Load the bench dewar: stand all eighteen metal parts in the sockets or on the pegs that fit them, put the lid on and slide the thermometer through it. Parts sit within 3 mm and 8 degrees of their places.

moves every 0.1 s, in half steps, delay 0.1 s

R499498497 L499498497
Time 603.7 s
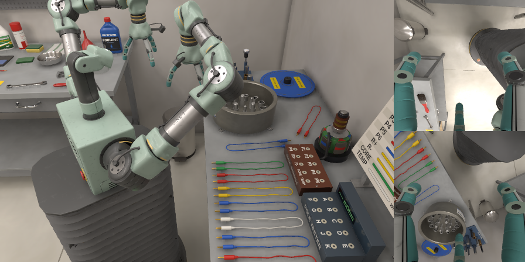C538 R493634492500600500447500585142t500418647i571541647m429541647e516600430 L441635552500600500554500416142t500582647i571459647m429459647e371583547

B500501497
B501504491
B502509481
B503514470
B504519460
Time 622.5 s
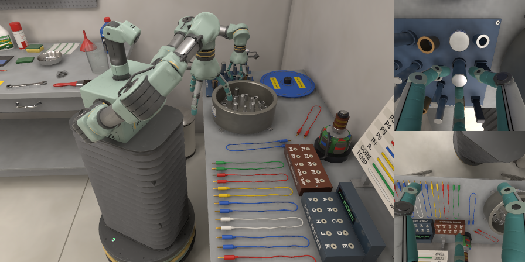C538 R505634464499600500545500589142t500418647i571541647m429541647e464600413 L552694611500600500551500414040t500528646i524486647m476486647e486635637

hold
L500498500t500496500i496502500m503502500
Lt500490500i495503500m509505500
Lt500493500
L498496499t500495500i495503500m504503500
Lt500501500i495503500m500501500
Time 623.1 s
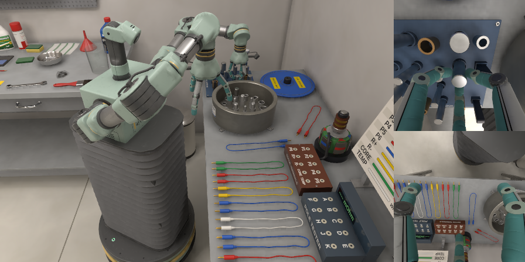C538 R505634464499600500545500589142t500418647i571541647m429541647e464600413 L552694611500600500551500414027t500521647i520489647m482490647e486636637

Lt500494498i493504497m507505497
Lt500485493i484509490m519511489
Lt500483492i482510489m521512488
Lt500485493i484509491m519510489
L498486499i485508492m518510490
L498476499
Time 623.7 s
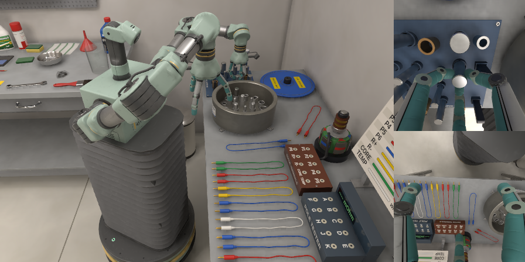C538 R505634464499600500545500589142t500418647i571541647m429541647e464600413 L552694611500600500551500414022t500519646i516491646m484490646e487636637

L498458499t500486494
L496442500
R496498499 L496420500t500485493i483510490m520512488e505482493
L496404499t500483491i481511488m521514486
L498390493t500482491i479512487m523514485
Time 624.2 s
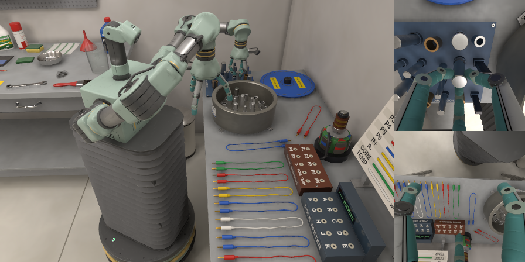C538 R505634464499600500545500589142t500418647i571541647m429541647e464600413 L552687611500600500551500414022t500519646i517491646m484490646e486633636

L502386482i480512487
L509392459501504498500m523514485
L515410435500508500500
L522436410500512500500
L529460393500514500500
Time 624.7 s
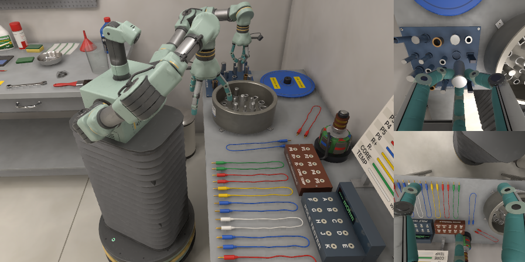C538 R505634464499600500545500589142t500418647i571541647m429541647e464600413 L554669608500600500550500413022t500519646i516491646m484490646e490623631

L531478381499514497500
L532488378499514497500
L530492377499516497500
L532494378498516499500
L530496377498516499500e565470428
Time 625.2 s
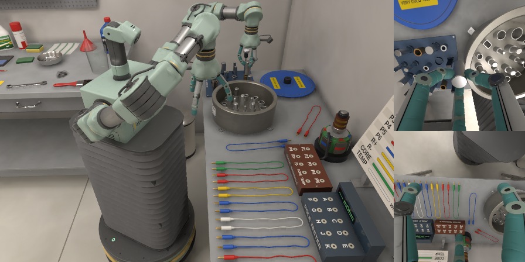C538 R505634464499600500546500589142t500418647i571541647m429541647e464600413 L561662585500600501541501409022t500519646i517491646m484490646e501614620

L532496378498516499500
L534494378499514497500
L537492382499514497500
L537494383497510497500
L533500388497508497500
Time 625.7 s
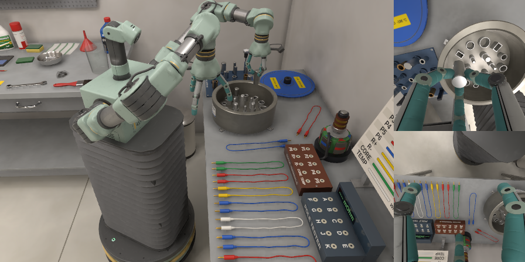C538 R505634464499600500545500589142t500418647i571541647m429541647e464600413 L568662561500600501531501405022t500519646i517491646m484491646e513608605

L528518402
L521536420i479510488m523515485
L513554447
L507560470e532536484
L502558488
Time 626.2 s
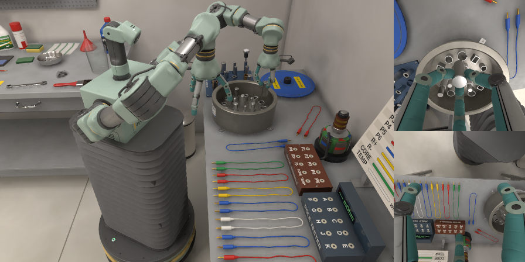C538 R505634464499600500545500589142t500418647i571541647m429541647e464600413 L574667542500600500527500404022t500519646i516491646m484491646e522606591

L500548496
L498536499500500500500
L496524499
hold
hold
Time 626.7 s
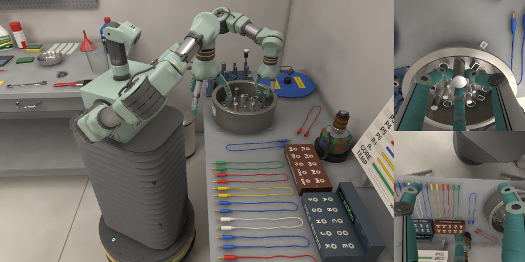C538 R505634464499600500545500589142t500418647i571541647m429541647e464600413 L575678540500600500527500404022t500519646i516491646m484491646e526612591

hold
hold
L496498499
L494500498499500502500
L494504500497500503500
L494506500
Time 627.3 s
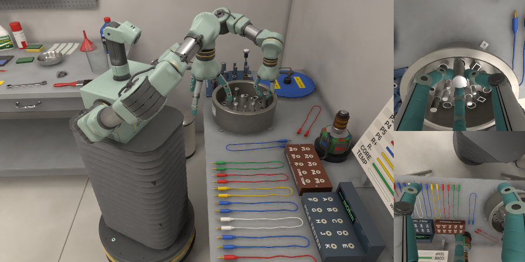C538 R505634464499600500545500589142t500418647i571541647m429541647e464600413 L575679540500600500527500404022t500519646i516491646m484491646e526613591

L494506500
L494506500499500502500
L494506500
L496506499
L498506499
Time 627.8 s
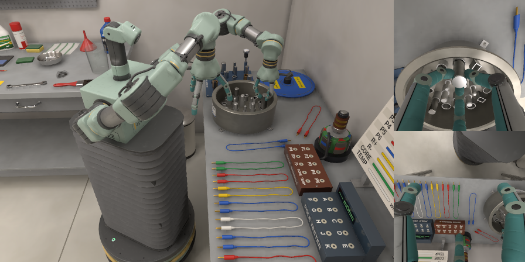C538 R505634464499600500545500589142t500418647i571541647m429541647e464600413 L574681540499600498527499404022t500519646i516491646m484491646e526614592

L498506499
L496510500t499482490i480511488m523513485
L496512500
L496516500
L496516500t499481490i479512487m525515484
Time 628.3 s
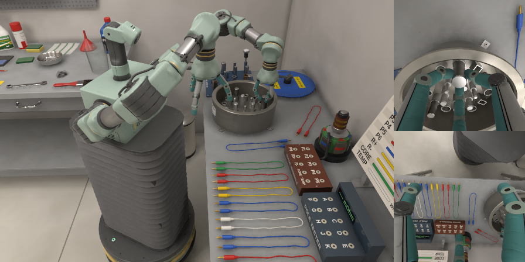C538 R505634464499600500545500589142t500418647i571541647m429541647e464600413 L574684541498600498527499404022t500518646i517491646m484491646e527615592

L496516499t499481490i478512487m525515483
L496512499i477512486m526516482
L496508499
L496504499
Lt499481490m525515483
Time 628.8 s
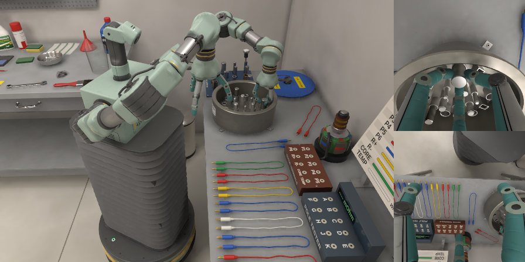C538 R505634464499600500545500589142t500418647i571541647m429541647e464600413 L574688541498600499527499404022t500518646i517491646m484491646e528617592

L496498500
hold
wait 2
L496498499t500490495i488506494m514508492
Lt500499500i499500500m501500500
Lt500501500i501499500m499499500
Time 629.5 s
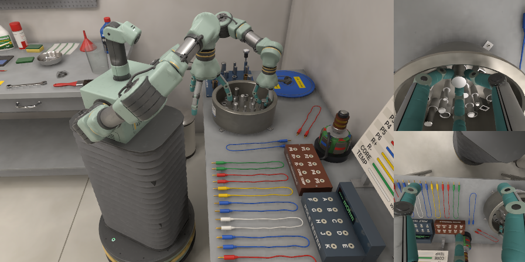C538 R505634464499600500545500589142t500418647i571541647m429541647e464600413 L574689541498600498527499404022t500518646i517491646m484491646e528617593

Lt500502500i502499500m498499500
Lt500503499i502499499m498499499
hold
L497496501i501499500
Lm498499500
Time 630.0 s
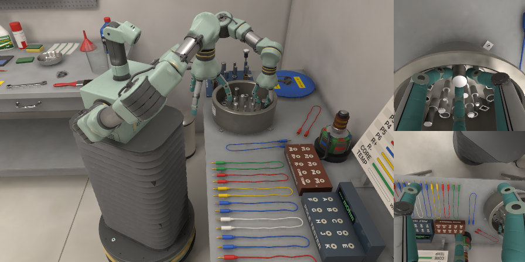C538 R505634464499600500545500589142t500418647i571541647m429541647e464600413 L574689541498600498527499404030t500523645i520489646m481489646e528617592

Lt500501501m498499501
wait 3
L496488499i501499501
L496476499t500501500
L496458500
L494442504
L492430521e485478507
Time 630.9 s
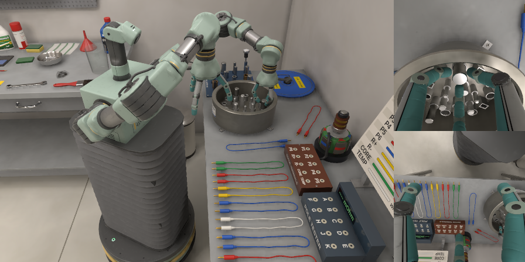C538 R505634464499600500545500589142t500418647i571541647m429541647e464600413 L574687541498600498527499404033t500524646i521488647m479488647e527616592

L490426543500498500500
L489442575500492500500
L489460600501484498500t500503500i503498500m497498500
L487482617503476499500
L486492625503470499500
